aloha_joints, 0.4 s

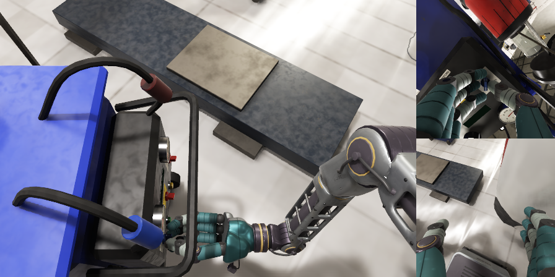R joints 16 72 26 131 23 -57 29, 580 67 776, 53 25 -81, 38 -92 -4, 202, tips 0 -119 232, 37 116 235, 0 116 235, -37 116 235. L joints 44 92 -25 89 85 -81 -121, 52 799 689, -59 81 1, -55 -40 73, 19, tips 0 20 231, 37 -9 231, 0 -27 235, -37 -9 231. Torso joints 150. Camera 7 652 1598, 37 25 -89, 57 -82 0
[0.771, 1.609, -0.444, 1.550, 1.476, -1.418, -2.116, 0.10, 0.000, 0.020, 0.231, 0.037, -0.009, 0.231, 0.000, -0.027, 0.235, -0.037, -0.009, 0.231, 0.276, 1.259, 0.453, 2.278, 0.394, -1.001, 0.510, 1.00, 0.000, -0.119, 0.232, 0.037, 0.116, 0.235, 0.000, 0.116, 0.235, -0.037, 0.116, 0.235, 0.150]

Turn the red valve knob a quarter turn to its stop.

[0.768, 1.610, -0.441, 1.552, 1.479, -1.421, -2.114, 0.12, 0.000, 0.029, 0.232, 0.037, -0.026, 0.234, 0.000, -0.026, 0.234, -0.037, -0.025, 0.234, 0.276, 1.259, 0.453, 2.278, 0.394, -1.001, 0.510, 1.00, 0.000, -0.119, 0.232, 0.037, 0.116, 0.235, 0.000, 0.116, 0.235, -0.037, 0.116, 0.235, 0.150]
